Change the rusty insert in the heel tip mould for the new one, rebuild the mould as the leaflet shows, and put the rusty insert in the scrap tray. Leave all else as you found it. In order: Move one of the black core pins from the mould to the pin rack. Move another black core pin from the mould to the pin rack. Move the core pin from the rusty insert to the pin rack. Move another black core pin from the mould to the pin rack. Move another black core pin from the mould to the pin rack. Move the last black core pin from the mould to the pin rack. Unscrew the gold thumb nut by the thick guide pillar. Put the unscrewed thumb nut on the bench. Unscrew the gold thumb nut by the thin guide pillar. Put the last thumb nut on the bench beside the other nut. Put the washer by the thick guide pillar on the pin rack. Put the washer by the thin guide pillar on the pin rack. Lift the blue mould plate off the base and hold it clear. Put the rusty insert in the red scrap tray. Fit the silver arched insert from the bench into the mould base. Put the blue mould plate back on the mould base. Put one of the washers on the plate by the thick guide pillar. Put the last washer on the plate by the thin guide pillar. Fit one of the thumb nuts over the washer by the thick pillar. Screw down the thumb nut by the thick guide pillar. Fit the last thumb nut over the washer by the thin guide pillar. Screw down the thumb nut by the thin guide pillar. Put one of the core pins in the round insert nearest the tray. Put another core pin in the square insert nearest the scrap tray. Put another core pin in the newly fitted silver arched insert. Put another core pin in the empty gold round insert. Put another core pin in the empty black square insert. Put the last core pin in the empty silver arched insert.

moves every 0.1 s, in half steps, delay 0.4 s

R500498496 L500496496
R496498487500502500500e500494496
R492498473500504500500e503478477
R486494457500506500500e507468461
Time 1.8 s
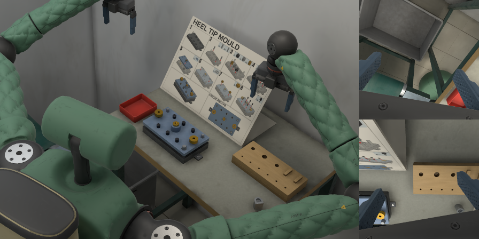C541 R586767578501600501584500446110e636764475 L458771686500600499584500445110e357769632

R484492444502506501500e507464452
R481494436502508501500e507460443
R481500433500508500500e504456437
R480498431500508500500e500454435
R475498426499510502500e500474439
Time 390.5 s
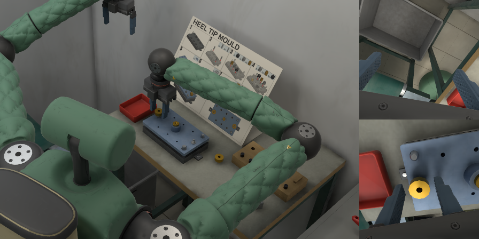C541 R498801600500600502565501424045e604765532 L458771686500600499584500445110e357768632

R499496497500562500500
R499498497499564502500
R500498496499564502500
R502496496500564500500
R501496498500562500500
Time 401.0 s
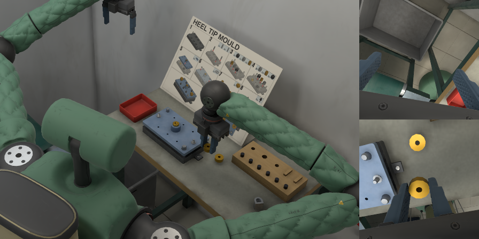C541 R540800551500600501569500427029e637767474 L458771685500600499584500445110e357768632

R499514497e500508500
R500506500 Le509500505
Re501506503
hold
hold
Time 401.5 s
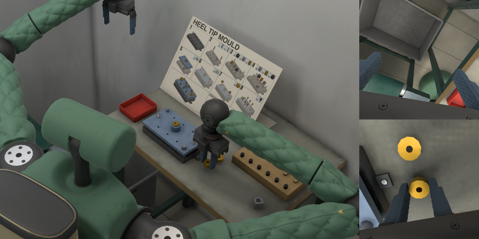C541 R540813551501600500569500427029e637773473 L458771686500600499584500445110e357769632

hold
R501498498
R502500496
R502502496
hold
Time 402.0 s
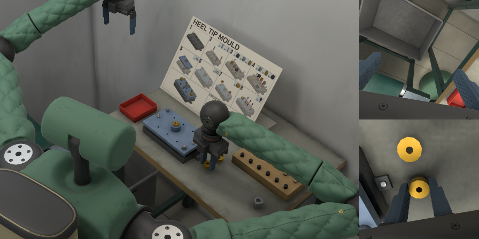C541 R540813551500600501569500427029e638773473 L458771686500600499584500445110e356768632

R499502497
hold
R501502498
R501502498
R501498498
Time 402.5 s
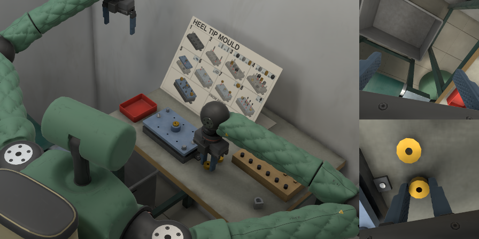C541 R540814551500600500569500427029e638774473 L458771686500600499584500445110e356768632

hold
hold
hold
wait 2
R502498496500500500514
hold
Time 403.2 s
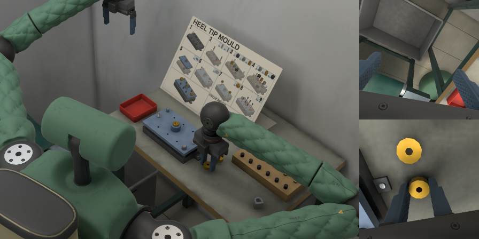C541 R540815551500600500569500427029e638774473 L458771686500600499584500445110e356768632

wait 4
R499490497
R501480498
R501468498
R499456497503500499483
R496438500
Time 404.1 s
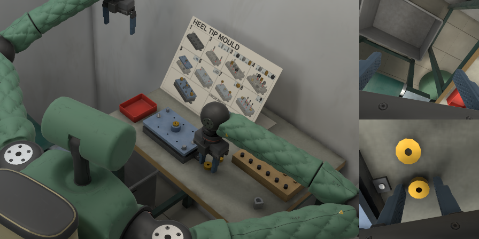C541 R540815551500600500569500427043e638774473 L458771686500600499584500445110e356768632

R492428507
R480442530e484470548
R466468552
R457492565
R456504563
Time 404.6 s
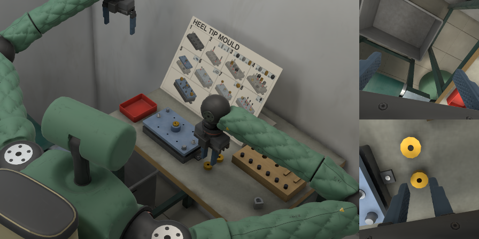C541 R540803551501600502569500427026e637768475 L458771686500600499584500445110e356768632

R466516543
R478522525
R490520506e494512515
R496516500
R499508497
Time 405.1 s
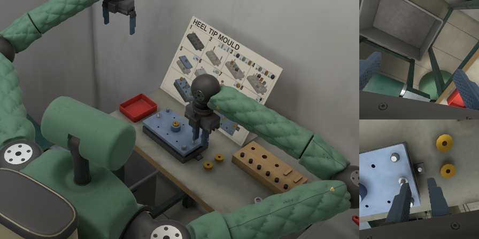C541 R530799566501600501569500427026e630765494 L458771686500600499584500445110e357767632

hold
hold
hold
R501498498500500500496
R499500497
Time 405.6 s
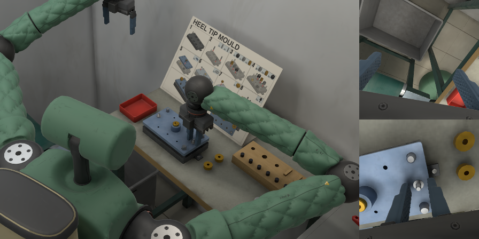C541 R528803568501600501569500427026e629767496 L458771686500600499584500445110e356767632

R499504497
hold
hold
R499500497
hold
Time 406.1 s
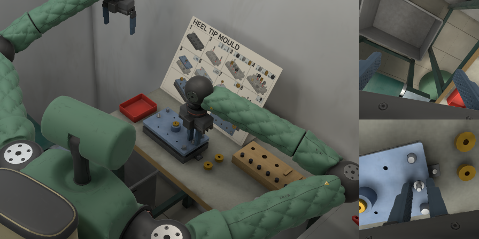C541 R528804568501600501569500427022e629767496 L458771686500600499584500445110e356767632

hold
R501500498
hold
hold
hold
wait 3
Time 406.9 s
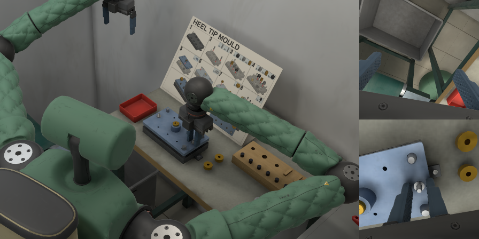C541 R528805568501600501569500427022e629767496 L458771686500600499584500445110e356767632

hold
R501498498501502498497
R501498498501502498497
R499498497500500500497
R500498496502500501497
hold
R501500498500500500497
R501498498
R501498498500500500497
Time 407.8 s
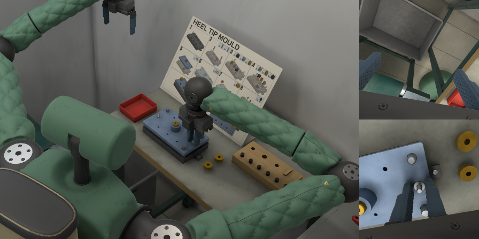C541 R528805568501600502568500427016e629767496 L458771686500600499584500445110e356767632

hold
R499500497500500500497
R499498497500500500497
R499498497500500500497
R501498498500500500497
R501498498500500500497
R499498497500500500497
R500498496502500501497
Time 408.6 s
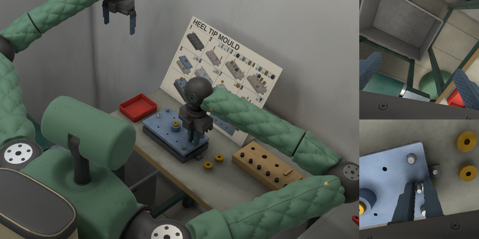C541 R528805568501600501568500427014e629767496 L458771686500600499584500445110e356767632

R500498496502500501497
hold
R501498498500500500497
R501498498500500500497
R501496498
R499494497
hold
R499494497
R502494496
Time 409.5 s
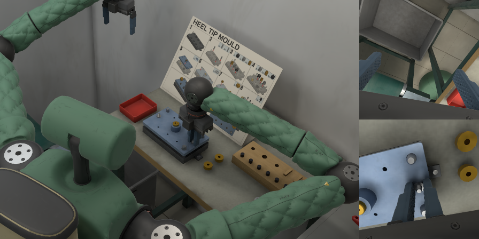C541 R528805568501600502568500427014e629767496 L458771686500600499584500445110e356767632

R502492496
R499492497
R499492497
R501492498
R501490498
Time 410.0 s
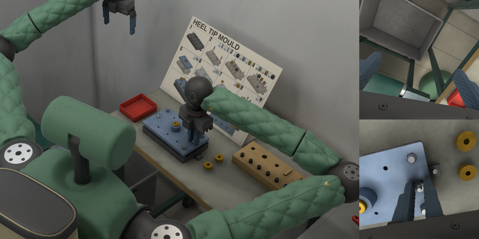C541 R528804568501600502568500427014e629767496 L458771686500600499584500445110e356767632

R499490497
R500492496
R502492496
R501492498
R499492497
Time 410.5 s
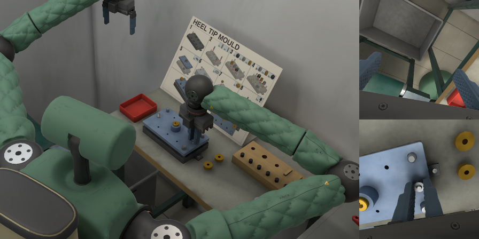C541 R528802568501600502568501427014e629766496 L458771686500600499584500445110e356767632

R499492497
R501492498
hold
hold
hold
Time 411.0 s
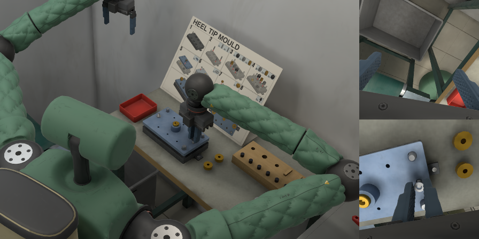C541 R528801568501600502568500427014e629765496 L458771686500600499584500445110e356767632

R502492496
R502488496
R512484495
R523482490
R538486484
R549490480
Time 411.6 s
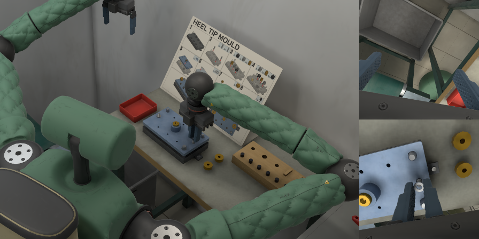C541 R528799568501600502568500427014e629765496 L458771686500600499584500445110e356767632

R561494478
R568496474
R572500470
R572500470498498499500e521512430
R571500472
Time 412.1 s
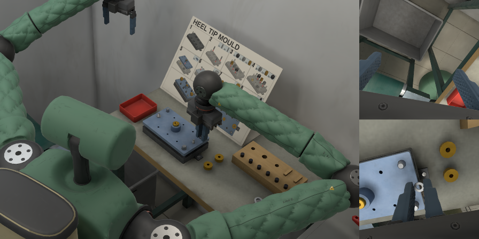C541 R537797565501600502568501427014e634765485 L458771686500600499584500445110e356767632

R573498473
R573494473
R570494473
R573496473e510508433
R574500471 Le509498505
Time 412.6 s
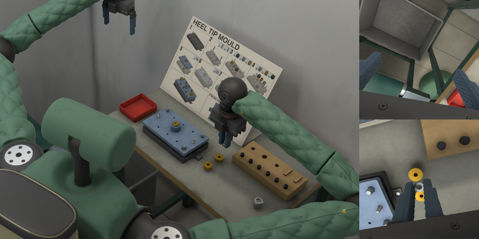C541 R556797558501600501569500427014e639768465 L458771686500600499584500445110e357768632

R574500471e506510436
R569498471
R571502472
R575496474
R574498471
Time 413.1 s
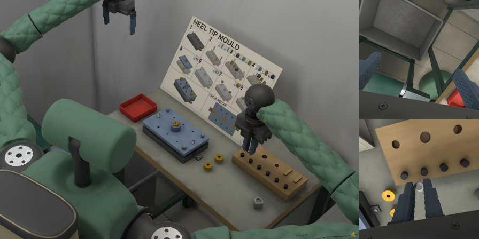C541 R576796551501600501569500427014e641769445 L458771686500600499584500445110e356767632

R571500472
R558508476
R546516481e497506471
R525524491 Le510498503
R509526496
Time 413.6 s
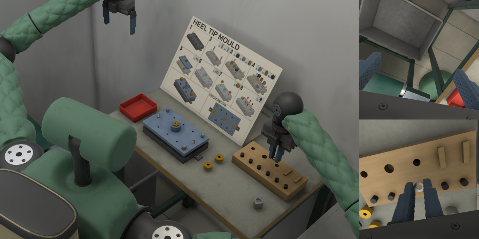C541 R595797544501600501569500427014e641773429 L459771685500600499584500445110e357768632

R501520498
R497514496
hold
hold
R498498499
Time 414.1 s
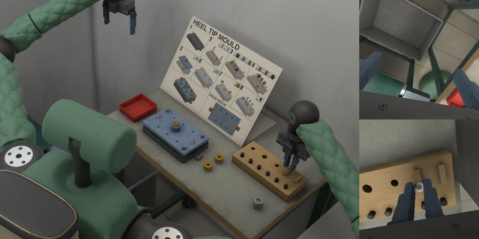C541 R603803541501600501569500427014e641774423 L459771685500600499584500445110e356768632

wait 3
R498496499
hold
R498498499
R498498499
hold
hold
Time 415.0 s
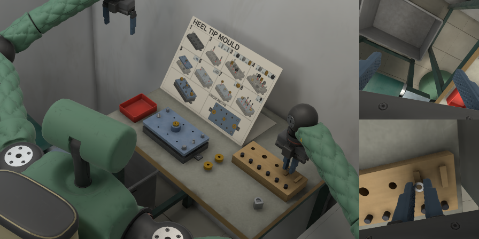C541 R603804541501600501569500427014e641774423 L459771685500600499584500445110e356768632

hold
R498500499
R498502499
R499502497
R499502497
hold
R499500497
hold
R499500497
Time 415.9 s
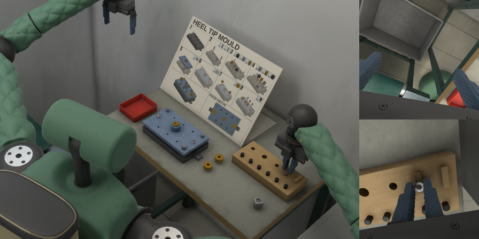C541 R603805541501600501569500427014e641775423 L459771685500600499584500445110e356768632

R498500499
R498500499
R498500499
hold
hold
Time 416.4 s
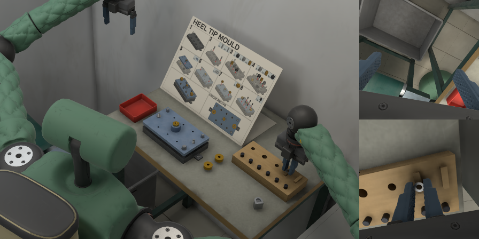C541 R603806541501600501569500427014e641775423 L459771685500600499584500445110e356768632

hold
R498498499500500500515
R498498499500500500510
hold
hold
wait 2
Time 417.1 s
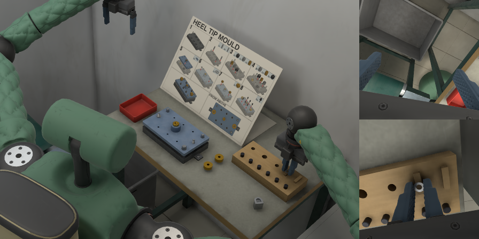C541 R603806541501600501569500427014e641775423 L459771685500600499584500445110e356768632

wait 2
R499490497e501492507 Le507494504
R500480496
R498466495
R495456497
R474448511
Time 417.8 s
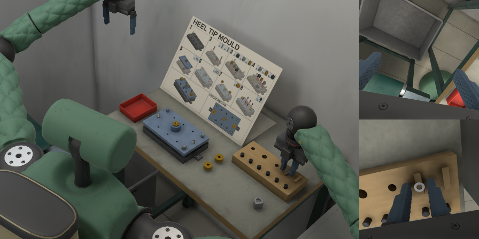C541 R603806541501600501569500427024e641774423 L459771686500600499584500445110e356767631

R449456523
R430472535e504484579
R417486542
R412496547
R412500547499500502505
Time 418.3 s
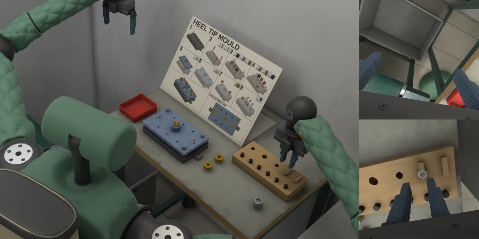C541 R597796543501600501569500427024e641771429 L458771685500600499584500445110e356767631

R417500547e493492596
R417498547502500501500
R416494544502500501497
R417492542
R418496545e476492598
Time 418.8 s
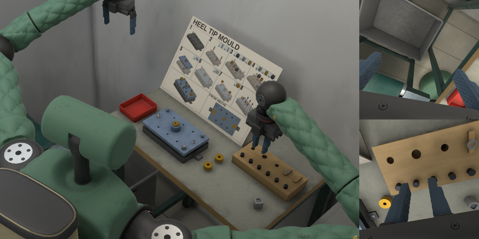C541 R575795556501600500569500427029e641768452 L459771686500600499584500445110e356766631

R418498545
R416498544
R414494543
R417494542e463490593
R417494542
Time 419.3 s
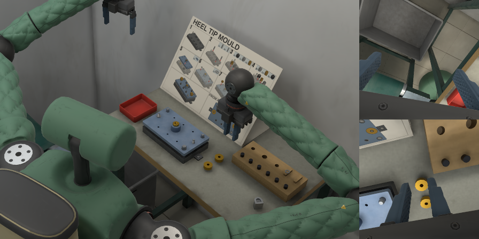C541 R553794569501600500569500427026e636764477 L458771686500600499584500445110e356768631

R414494543
R417498542
R415500546
R415502546e444496586
R418500545
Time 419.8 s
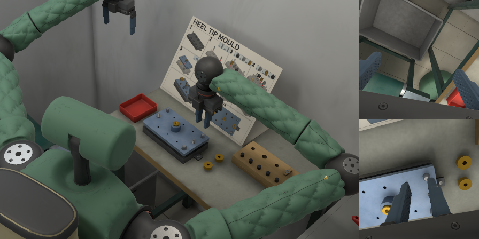C541 R530793581501600500569500427026e625761502 L458771686500600499584500445110e356767631

R421498544
R423506539
R430516535
R456530520
R482538504
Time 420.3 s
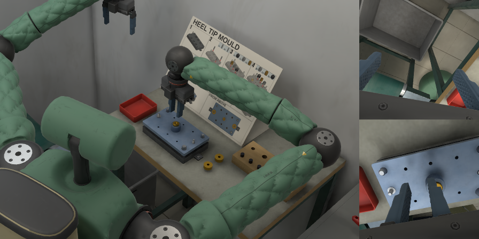C541 R508794594501600500569500427026e611758524 L458771686500600499584500445110e356767631

R496532495
R500520496
R500508496
hold
hold
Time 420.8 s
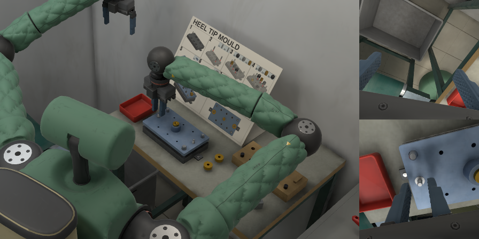C541 R498801600501600500569500427026e604761532 L458771686500600499584500445110e356767632

hold
hold
hold
R502498496
hold
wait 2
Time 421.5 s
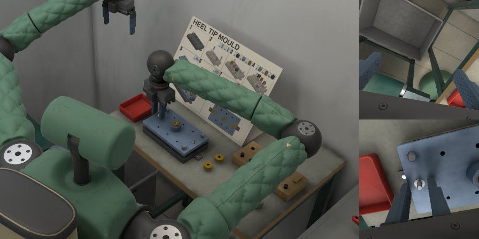C541 R498803599500600501569500427026e604763533 L458771686500600499584500445110e356767631

R502498496500500500497
R502502496
R501504498
R501502498
R501500498
hold
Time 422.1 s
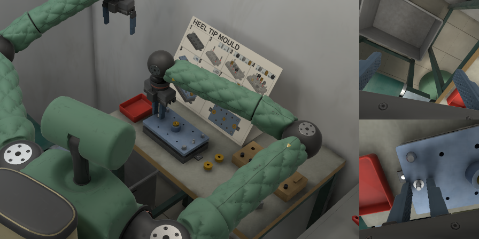C541 R498804599500600501569500427023e604763532 L458771686500600499584500445110e356767631

R501498498500500500503
R501500498
hold
R499500497500500500497
hold
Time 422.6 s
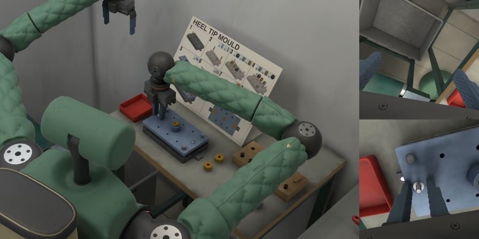C541 R498805599500600501569500427024e604764532 L458771686500600499584500445110e356767631

R499500497500500500496
hold
hold
hold
hold
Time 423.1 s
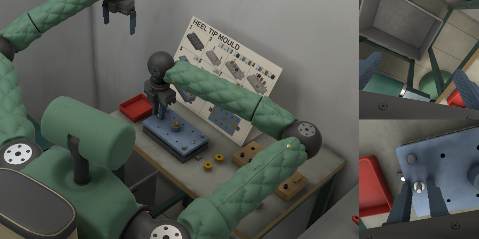C541 R498805600501600501569500427022e604764532 L458771686500600499584500445110e356767631

R502500496500500500497
hold
R502498496500500500497
hold
R499498497500500500497
hold
R499498497500500500497
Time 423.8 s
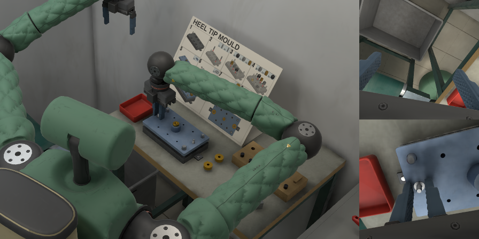C541 R498805599501600501569500427016e604764532 L458771686500600499584500445110e356767631

hold
R502498496500500500497
R502498496500500500497
hold
hold
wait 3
